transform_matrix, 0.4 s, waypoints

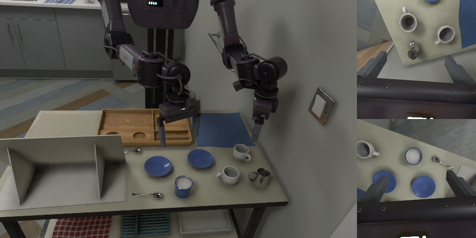R 586 47 237, 19 9 -98, 42 -91 0, 110. L 552 302 253, 1 0 -100, -94 35 -1, 110. Base. Camera 1207 -46 758, -81 11 -58, 8 99 7
right matrix: 0.886 0.423 0.189 0.586 0.413 -0.906 0.089 0.047 0.209 -0.001 -0.978 0.237; gripper: 0.110
left matrix: -0.348 -0.937 0.006 0.552 -0.937 0.348 -0.001 0.302 -0.001 -0.006 -1.000 0.253; gripper: 0.110
base: 0.000 0.000 0.000

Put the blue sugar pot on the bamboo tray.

right matrix: 0.887 0.422 0.188 0.587 0.413 -0.907 0.089 0.047 0.208 -0.001 -0.978 0.133
left matrix: -0.348 -0.938 0.004 0.552 -0.938 0.348 -0.002 0.302 0.000 -0.005 -1.000 0.149
